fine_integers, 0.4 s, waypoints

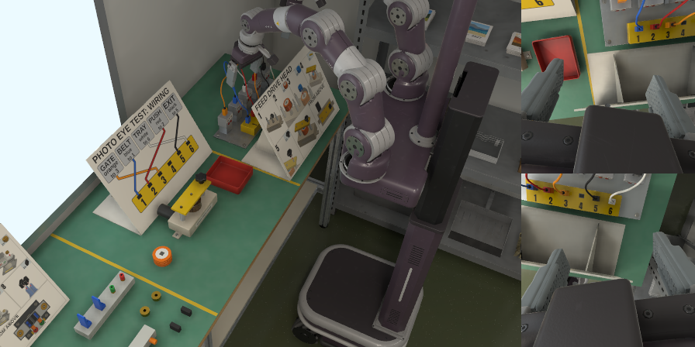R 519 -305 331, 19 6 -98, 32 -95 0, 94. L 531 5 328, 22 -7 -97, -32 -95 0, 93. Base. Camera -163 1304 1456, 29 -61 -73, -90 -45 1
51892,-30463,33088,-30525,-5028,-3120,9369,53059,518,32776,30476,-4971,3551,9318,0,0,0

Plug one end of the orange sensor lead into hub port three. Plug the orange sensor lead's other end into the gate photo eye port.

51897,-30472,33076,-30529,-5027,-3128,9369,52496,881,33340,30359,-5635,3330,9318,-1,-2,1
